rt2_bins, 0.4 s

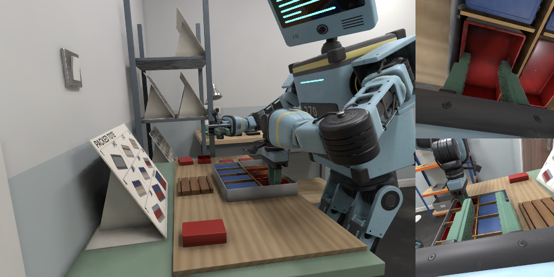R 449 -155 192, -4 100 0, 100 4 0, 31. L 322 134 43, -1 0 -100, 4 -100 0, 40. Base. Camera 610 909 344, -8 -98 -16, -99 9 -5

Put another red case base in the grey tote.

0 128 128 128 128 128 128 183 128 127 125 128 128 128 151 128 128 128
